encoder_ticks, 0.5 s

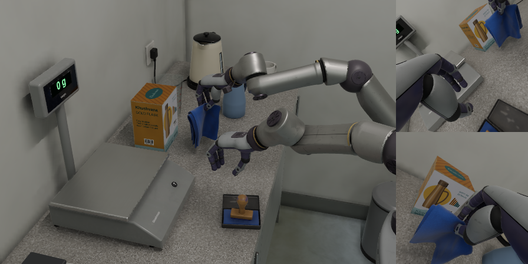R joints -10 38 70 -67 43 65, 728 -294 168, 22 -11 -97, 89 -39 24, 1, tips 21 48 134, 24 67 138, 6 64 137, -13 59 134. L joints -30 26 103 -68 23 61, 589 11 154, 20 -7 -98, -92 32 -21, 34, tips 16 -26 137, 25 -76 138, 5 -76 138, -14 -77 134. Camera 384 1088 927, 22 -83 -52, -97 -26 -1
1936,2478,2849,1286,2540,2785,1,21,48,134,24,67,138,6,64,137,-13,59,134,1705,2349,3223,1276,2304,2741,34,16,-26,137,25,-76,138,5,-76,138,-14,-77,134

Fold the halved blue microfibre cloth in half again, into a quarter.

1941,2478,2848,1289,2517,2764,0,21,71,123,22,46,130,5,55,133,-13,59,134,1704,2349,3222,1276,2304,2740,34,16,-26,137,25,-76,138,5,-77,138,-14,-77,134
